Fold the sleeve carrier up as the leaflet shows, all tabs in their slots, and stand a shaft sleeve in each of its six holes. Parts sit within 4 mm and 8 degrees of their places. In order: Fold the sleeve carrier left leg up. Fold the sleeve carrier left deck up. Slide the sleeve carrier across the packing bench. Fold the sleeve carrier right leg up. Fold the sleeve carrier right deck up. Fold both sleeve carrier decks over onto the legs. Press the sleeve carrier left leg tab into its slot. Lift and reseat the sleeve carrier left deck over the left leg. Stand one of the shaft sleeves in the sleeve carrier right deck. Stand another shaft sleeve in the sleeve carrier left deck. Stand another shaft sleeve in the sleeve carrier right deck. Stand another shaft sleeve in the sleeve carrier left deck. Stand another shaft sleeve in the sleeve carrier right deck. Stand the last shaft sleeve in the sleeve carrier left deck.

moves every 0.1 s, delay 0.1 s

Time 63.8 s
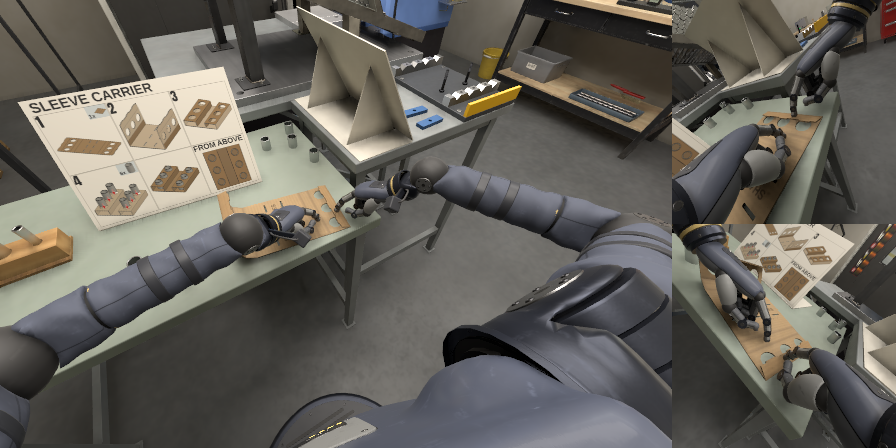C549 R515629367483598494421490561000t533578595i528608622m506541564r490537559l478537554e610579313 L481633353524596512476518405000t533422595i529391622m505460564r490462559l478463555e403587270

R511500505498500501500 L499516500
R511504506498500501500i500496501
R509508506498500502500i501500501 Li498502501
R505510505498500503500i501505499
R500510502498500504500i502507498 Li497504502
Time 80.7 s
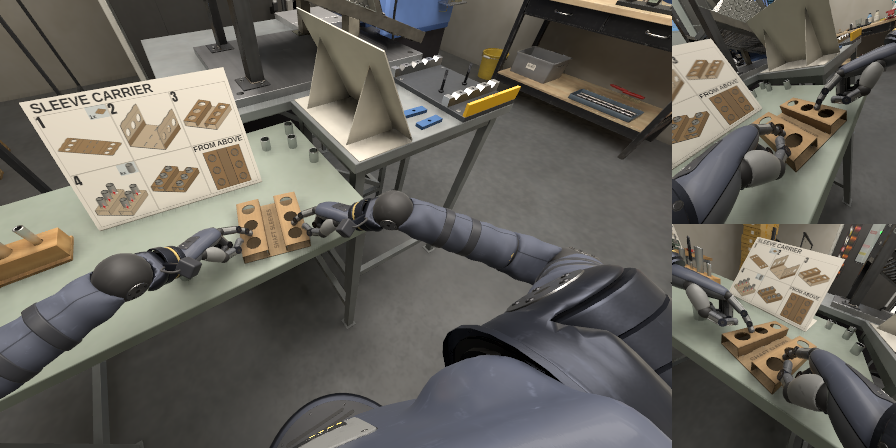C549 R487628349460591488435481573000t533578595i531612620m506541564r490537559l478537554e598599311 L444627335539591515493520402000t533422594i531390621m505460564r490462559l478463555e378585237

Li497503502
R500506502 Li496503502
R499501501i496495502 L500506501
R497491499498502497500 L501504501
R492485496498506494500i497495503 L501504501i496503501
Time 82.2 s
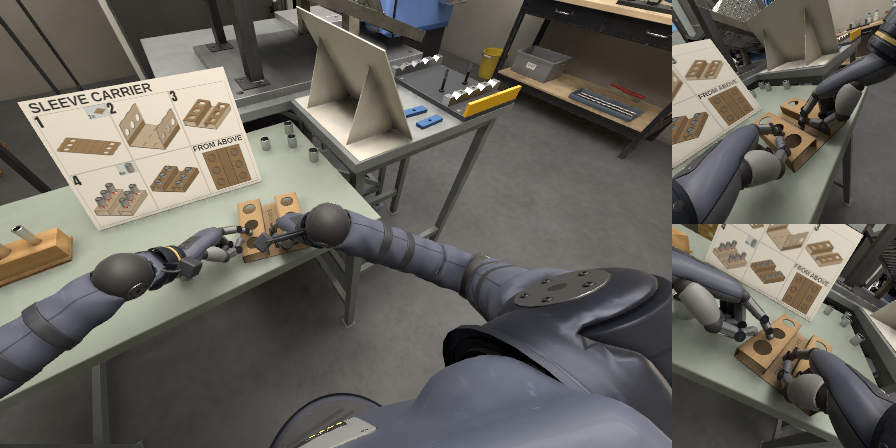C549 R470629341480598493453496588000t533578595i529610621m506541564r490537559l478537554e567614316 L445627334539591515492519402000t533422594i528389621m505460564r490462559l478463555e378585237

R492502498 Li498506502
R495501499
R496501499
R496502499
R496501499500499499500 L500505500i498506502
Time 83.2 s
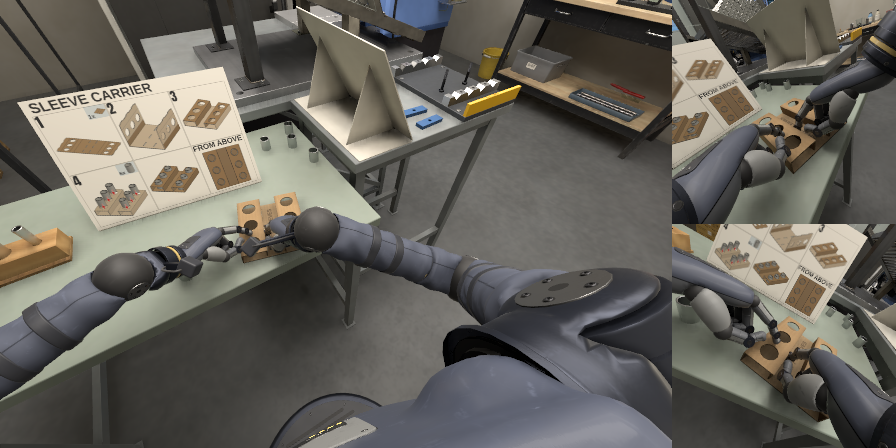C549 R467630340481598494453496588000t533578595i525609621m506540564r490537559l478537554e562615316 L444627335539591515493519402000t533422594i527390622m505460564r490462559l478463555e378585237

R501501500 L500508500i500506502
R505501501i506501500 L500509499i500505502
R508501503i507500500 L500509499
R508501503m500501499 L500509499i499505502
R507501503i503501500e510496502 L501509500i499507502
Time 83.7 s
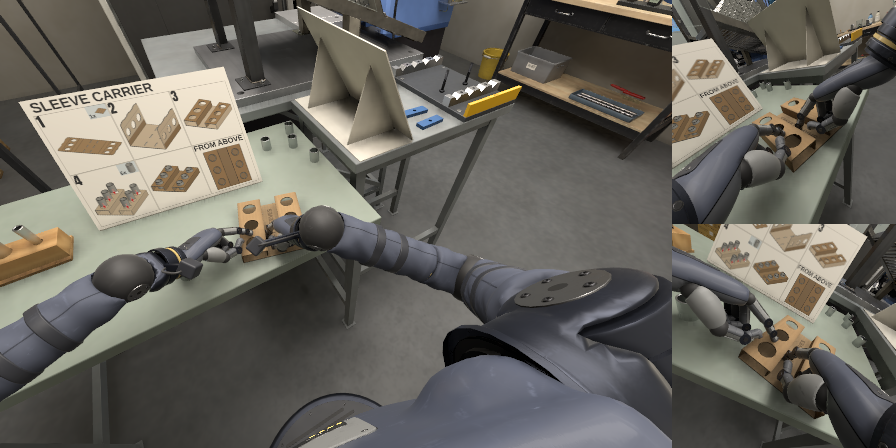C549 R470629340481598494452496588000t533578595i532609621m505540564r490537559l478537554e566614316 L444628335539591516493520402000t533422594i530389621m505460564r490462559l478463555e379586237

R505501503i498501500 Li498507502
Ri496500500
hold
Li497508502
hold
hold
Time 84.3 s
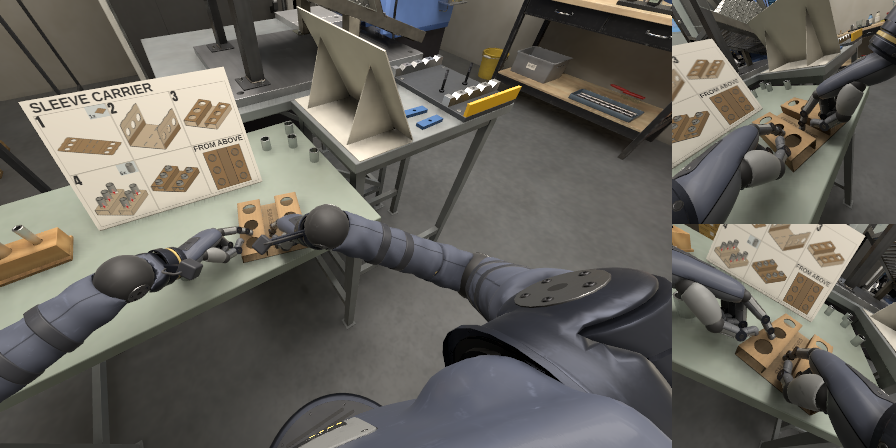C549 R471629341481598494452496588000t533578595i529610621m505540564r490537559l478537554e568613317 L444628335539591516493520402000t533422594i530389620m505460564r490462559l478463555e379586237

R499489501500502500500 L500497500497501501500i497508503
R500476502 L498486501496503502500
R507470504501497501500 L492475501496504506500i497507503
R516471507502491501500 L487468499497505510500i500499500
R525475511502486501500 L485466497497505513500i502495499
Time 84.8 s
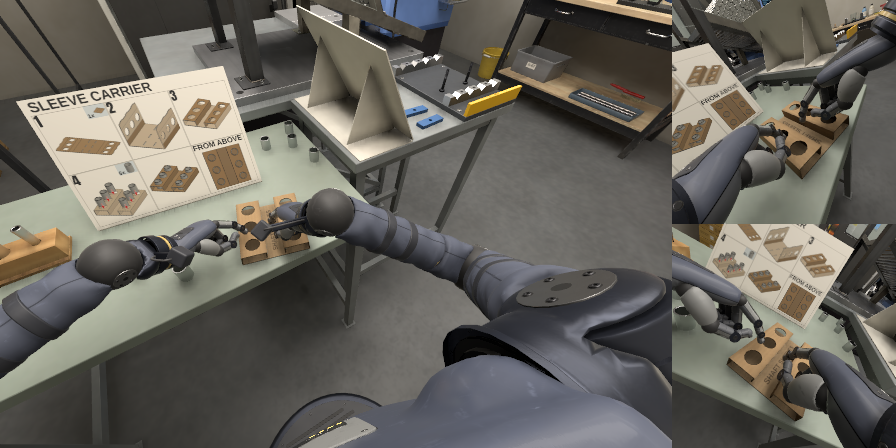C550 R475618342480598494448495585000t533578595i529610621m505540564r490537559l478537554e569609320 L441619334532594510486515402000t533422594i526397623m505460564r490462559l478463555e377578239

R530478514503484501500 L484467497497504513500i502494498e492468506
R534479514503487499500 L483470497497504512500
R536480513502492497500 L484475496497503510500
R533482511502496496500 L490486497498502506500
R527486508501498496500
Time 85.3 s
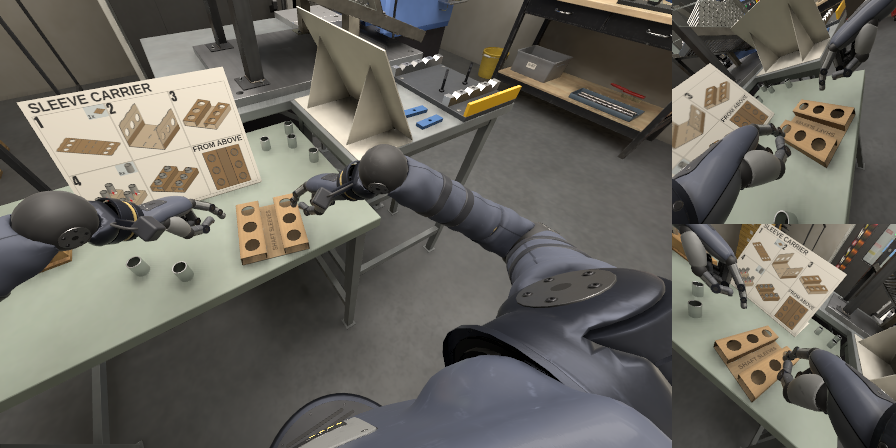C550 R492607350484599496432492573000t533578595i529610621m505540564r490537559l478537554e589595323 L432605332514599504478507403000t533422594i528391621m505460564r490462559l478463555e373565241

R515492505
R505498502500500499500 L500500501
hold
hold
hold
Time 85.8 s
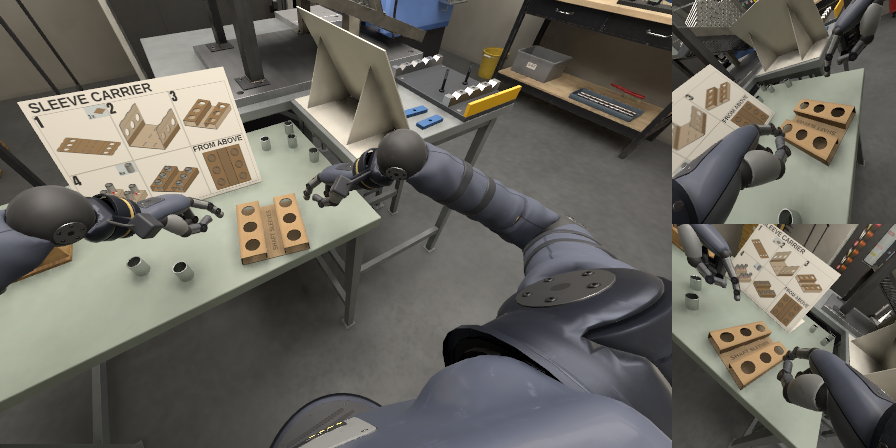C550 R497605351487599496431494572000t533578595i529610621m505540564r490537559l478537554e593592322 L432605332514599504478507403000t533422594i528391621m505460564r490462559l478463555e374565241

Lt500506508i498500500m500500501
Lt497525523i494501502m501499503r500500501
Lt491563532i491504503m501499506r500499503l501499501
Lt488572523i492505503m501498508r500498506l501500502
Lt487558508i493503501m500498507r500498506l501499504
Lt490531498i495501500m500498505
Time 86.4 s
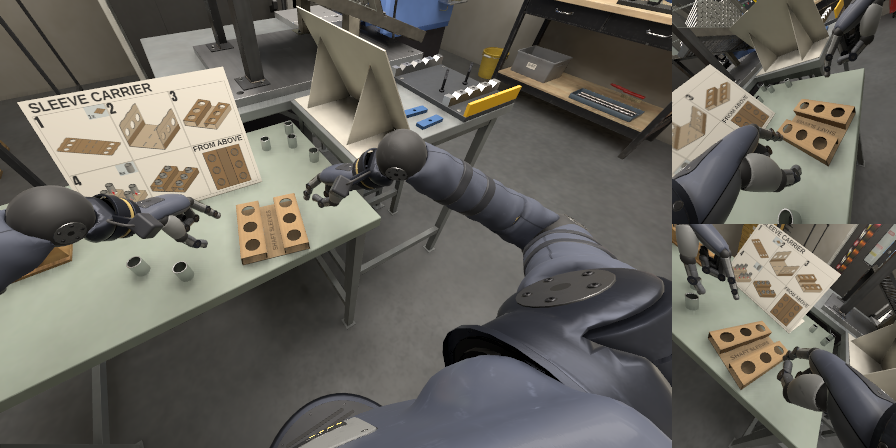C550 R497605351487599496431494572000t533578595i529610621m505540564r490537559l478537554e593592322 L432605332514599504478507403045t523486628i519394624m506458571r490461563l479462556e374565241

Lt494519495
Lt497511497
R498501499500501500500 L501500500500499500500t499499499i500504501l500499501
R488506495499504500500 L504501505500494499500t499486501i500511502
R477513490499508500500 L508502510499489498500i500512502
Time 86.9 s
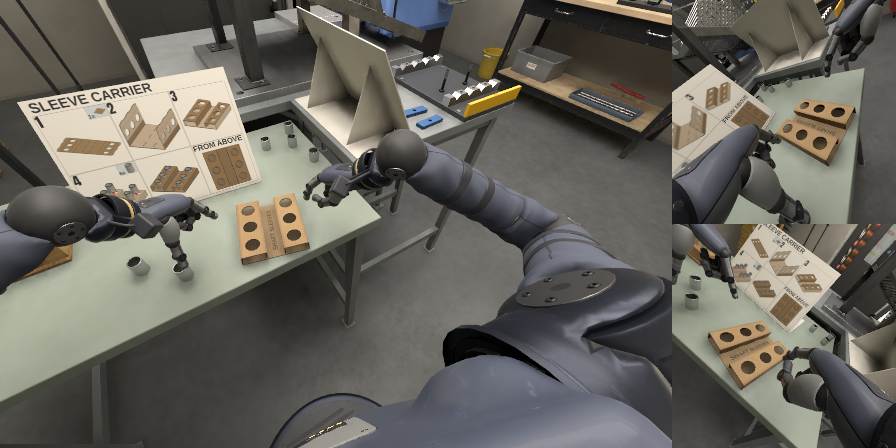C550 R496605351487599496433494574000t533578595i529610621m505540564r490537559l478537554e590594323 L432605332514599504480507402066t516508624i515397625m506457574r490460566l479461559e374566242

R467518485498512501500 L510502513498488497500t500488500i500514500
R461521483498514501500 L510502513499488497500t500490500i500511500
R461522483498513499500 L510502513499487497500t500489500i500510500
R464523484499511497500 L511502512499487497500t500488500i500512500
R473525489501506495500 L511502512498487497500t500496500i500507500
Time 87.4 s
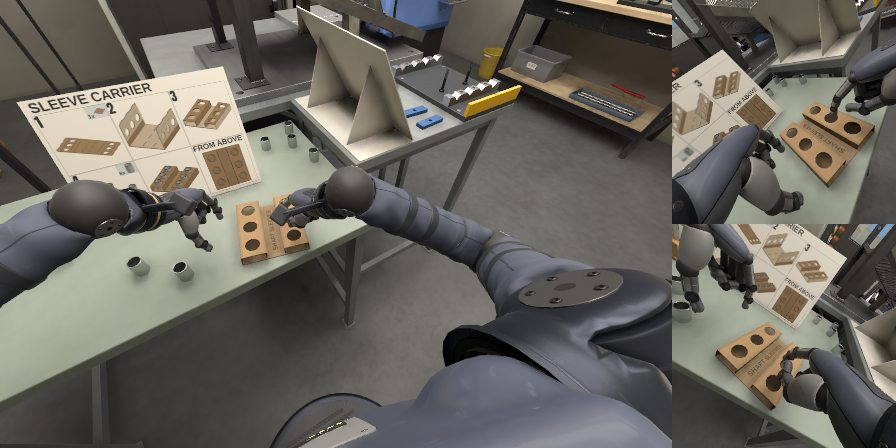C550 R477616342486599495451498587000t533578595i529610621m505540564r490537559l478537554e565608323 L438606339519598505504505400036t515488625i515416626m506457574r490460566l478461560e379568251

R484526494503502494500 L511503512498487497500t500493499i500508499m500500499l501500499
R493523498502500495500 L510503512499488497500t500501500i500503500m500499500l501500500
R498519499 L510504510499488498500t500498500i500503500m500499500
R500515499 L509509509499491498500t501491499i501511499m500500499r500499499l500500499
R501513500 L510514508499494499500t500498500i500501500m500501500r500500501l499500500
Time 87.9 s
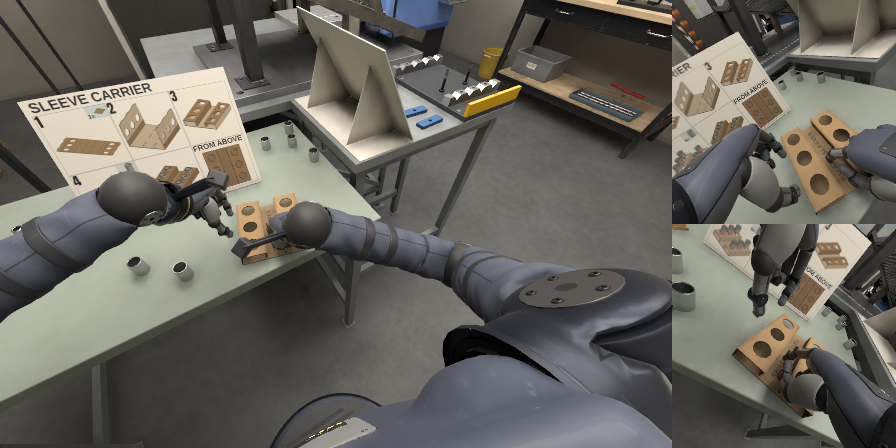C550 R470629340494600498453499588000t533578595i529610621m505540564r490537559l478537554e561612320 L444608346523597507527501404026t515482625i515426625m506456574r490460566l479461560e385572259

R501512500 L509517506r500500501l500500501e508506508
R501514500e504501498 L507518503m500500501l500500501
R501514500i499499501e503500499 L504517503
L503514503
Rm500500501 L502508503
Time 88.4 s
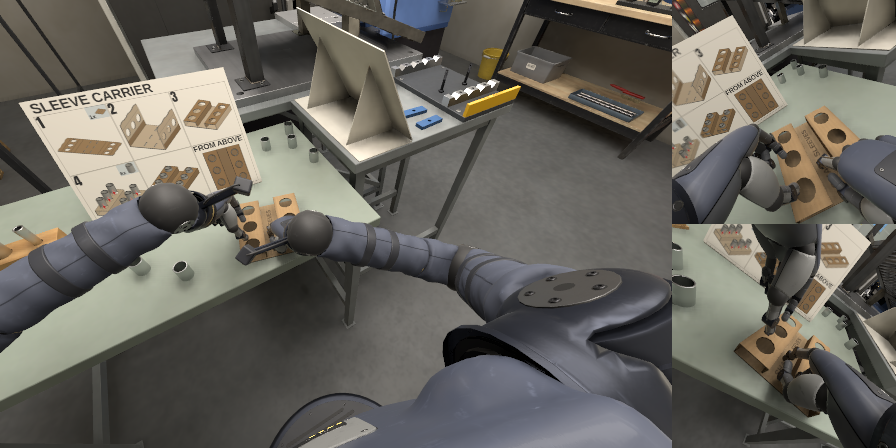C549 R470630341492600501453496588000t533578595i529609621m505540563r490537559l478537554e562612321 L447617349523597508531500405024t515480625i515426625m506457574r490460566l479461560e388575263

Ri500501500
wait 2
Rm500501501
hold
Rm500501502 L499501503
Ri499502499 L498502504
hold
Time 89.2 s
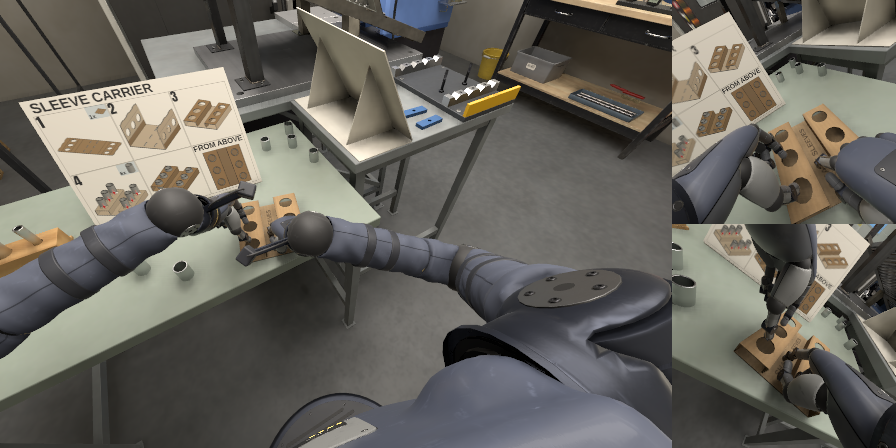C549 R470630341492600501453495588000t533578595i529609622m505540564r490537559l478537554e562612321 L448618349523597508530500405024t515480625i515426625m506457574r490460566l479461560e389576263

hold
L501507502t500498500i500502500
L502512503t500497500i500503500
L502513503t500493499i500505499m500500499r500500499l500500499
L502511503500500499500t500497500i500503500m500500499
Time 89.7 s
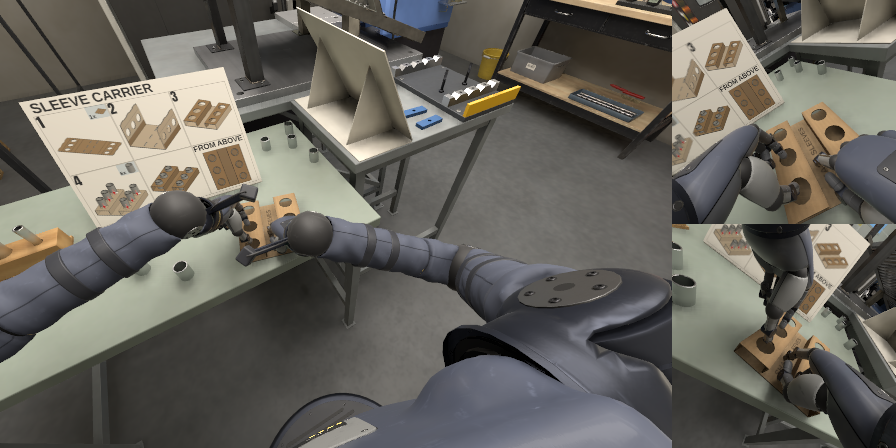C549 R470630341492600501453495588000t533578595i528611621m505540564r490537559l478537554e562612321 L448620350523597507530500405022t515479625i515428625m506457574r490460566l479461560e389577263

Ri500499500 L501508502t500494499i500506499
L500504502t500501500i500501500m500500501
Lt500494499i500505499m500500499
Lt500502501i500498501m500500501r500500501l500500501
Ri501499501 Lt500498501i500502501
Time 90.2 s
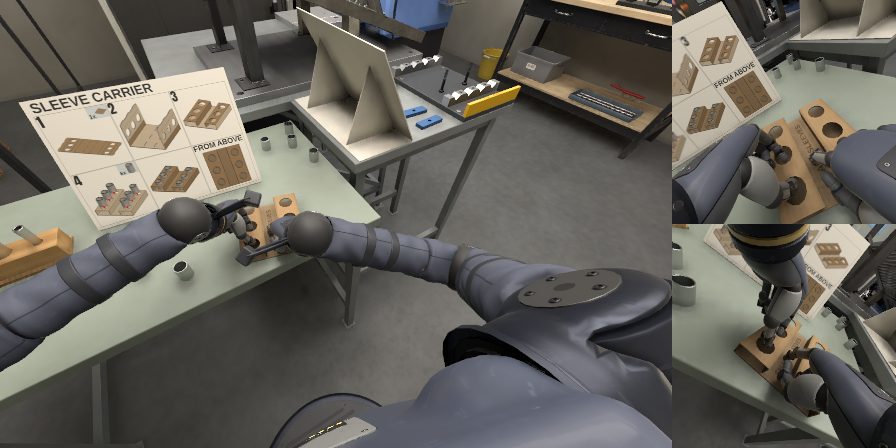C549 R470630341492600501453495588000t533578595i528610621m505540564r490537559l478537554e562612321 L449623350523597508530500405013t515473624i516433625m506457573r490460565l478461559e390579263

Lt500497501i500502501
Lt500495500i500505500
Lt500494500i500506500
Lt500499500i500506500
hold
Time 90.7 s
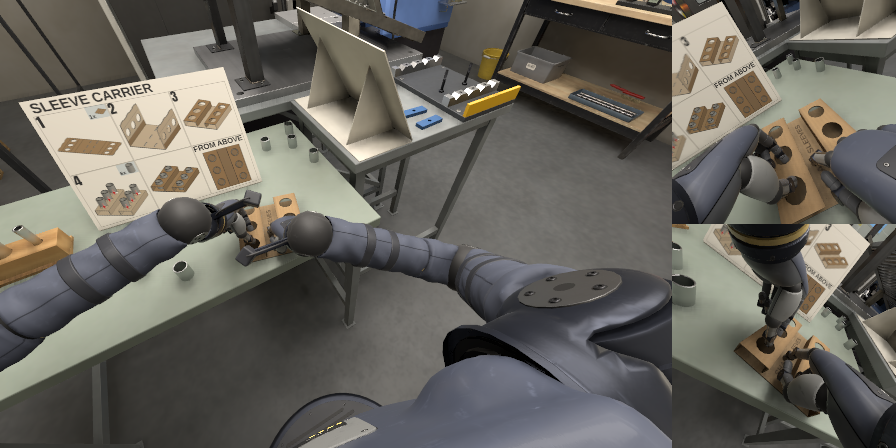C549 R470630341492600501454495588000t533578595i529610621m505540564r490537559l478537554e562612321 L449623350523597508530500405009t515470625i515437626m506457574r490460566l478461560e390579263

Ri500498501m500502502 Lt500489497i501510497m500500499r500500499l501500499
Lt502478493i503518493m500500497r500500497l501500497
Lt503471489i505525489
Ri500499500 Lm500500497r500500497l501500497
Lt503472489i505525489m500500497r500500497l501500497
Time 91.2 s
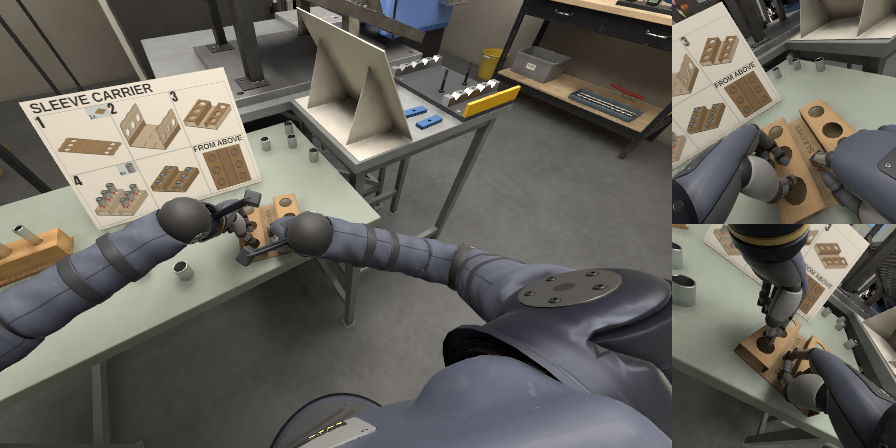C549 R470630341492600501454495588000t533578595i529610622m505541563r490537559l478537554e562612321 L449623350523597508530500405006t515469625i515439626m507456572r491460563l479461557e390579263

Rm501501503 Lm500500497
Lt502473490m500500497r500500497l500500498
Lt501480493i503519493m500500497r500500497l500500498
Rm500500503 Lt501482494i503515494m500500497l500500498
Ri499498501 L499502503t501485494i503514494m500500497r499499498l500499498
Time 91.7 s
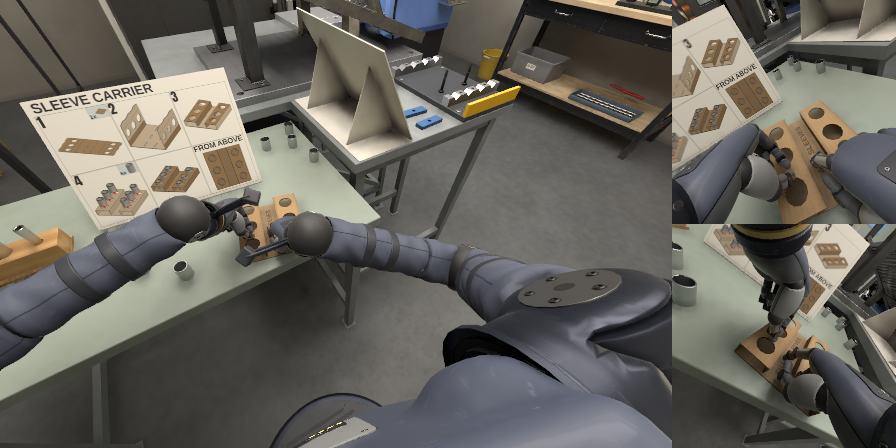C549 R470630341492600501453495588000t533578595i529610621m506540564r490537559l478537554e562612321 L449622350523597508531501405000t516463623i516445624m507456567r491460559l479461553e390579263

Lt501483494i503515494m500500497
Rm499501502 Lt501482493i503516493
Rm499501501 Lt500481492i502517492m500499498r500499499l500499499
L501502502t500481492
Lt500486495i501512495m500500501r500499500l500500501
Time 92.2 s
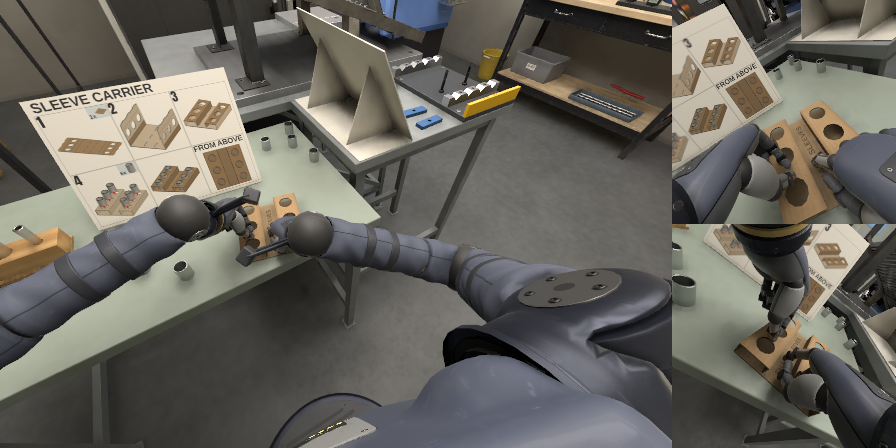C549 R470630341492600501454495588000t533578595i529610621m505540564r490537559l478537554e562612321 L449622350523597508531500405000t516464624i516445624m507455563r490459557l478459552e390578263

Lt500499499i500499499m500502504r500502503l501502503
Rm500502501 Lt499511500i499487501m500502507r500501506l500501505
Ri500498500 Lt499514501i499485502m499500508
L499502502500500500500t499516501i499484502r500500503l500500502
Li499494501m500499504r500500502l500500502
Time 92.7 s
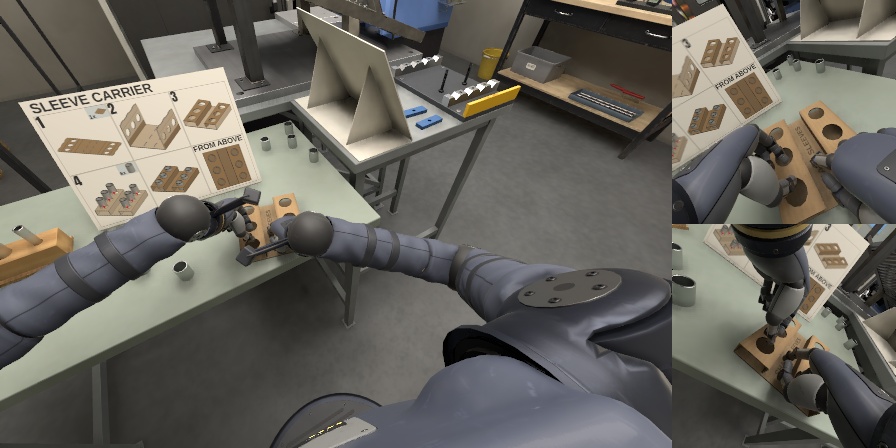C549 R470630341492600501453495588000t533578595i529609621m505541563r490537559l478537554e562612321 L449622350523597508530500405017t515475624i515430626m506457572r490460563l478460557e390579263

Lt500502500m500500502r500500502
Ri499498501 Lr500500502l500500502
Rm500500503 L500505502t500498500i500501499
L501509502t500497500i500503499r500500501l501501501
L502508502t500496500i500506499
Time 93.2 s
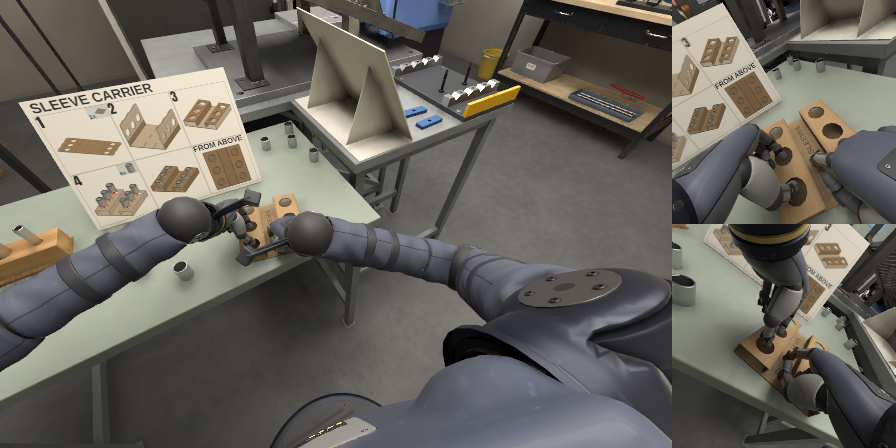C549 R470630341492600501454495588000t533578595i529609621m505540564r490537559l478537554e562612321 L449624350523597508530501405019t515477624i515430625m506457574r490460565l478461559e390580263

Rm501501502 Lt500499500i500501500
Ri499499501 Lt500496499i500504499
Lt500500501i500500501
Lt500497500i500503500
Lt500497501i500503501
Ri500499500 Lt500495500i500505500
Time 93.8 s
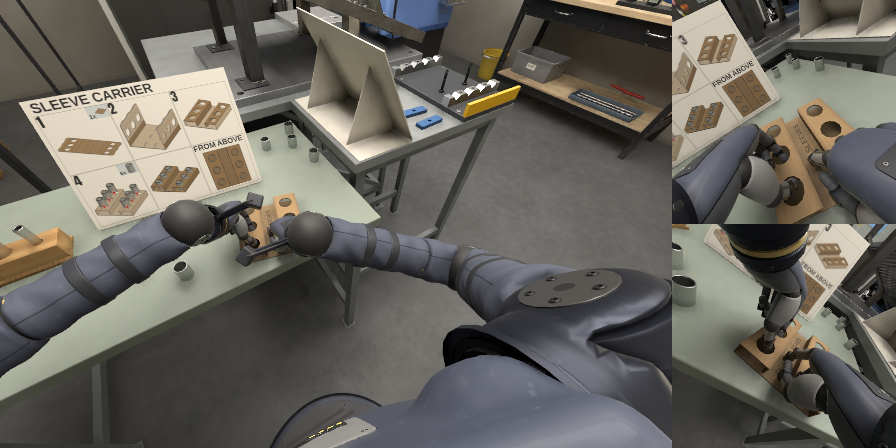C549 R470630341492600501453495588000t533578595i528610622m506540564r490537559l478537554e562612321 L449625350523597508530501405012t515473624i515434625m506457574r490460566l479461559e391580263

Rm499501502 Lt500495500i500505500
Lt500500499i501506500
L499502502499499500500t500499500i500502500
Rm500502502 Lt501491498i501508498m500500499
Lt501483496i502514495m500500497r500500498l500499498
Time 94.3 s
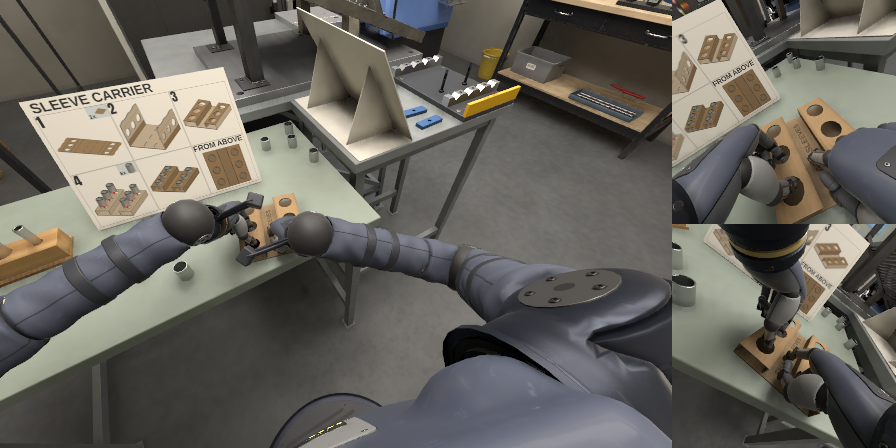C549 R470630341492600501453495588000t533578595i529610621m505540564r490537559l478537554e562612321 L449625350523597508531500405008t515471625i515439626m506457574r490460566l479461559e391580263

Lt502478493i503519492r500500497l501500497
Lm500500497l501500497
Lt502480493i503518493m500500497r500500497l501500497
Lm500500497r500500497
Rm500501502 Lm500500497l500500498
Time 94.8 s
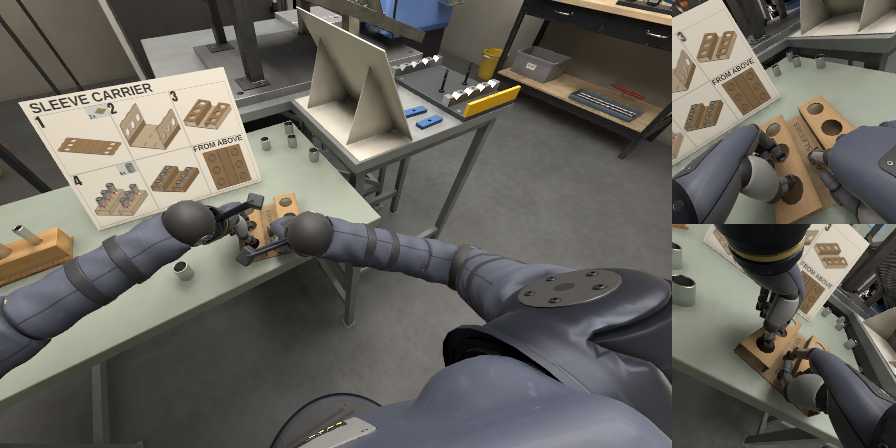C549 R470630341492600501454495588000t533578595i529610621m505541564r490537559l478537554e562612321 L449625350523597507531500405002t515466624i516442625m506456569r490461561l479461555e391580263

Lt503482494m500500497r500500497l500500498
hold
Lm500500497r500499497l500499498
hold
L500497502500501500500
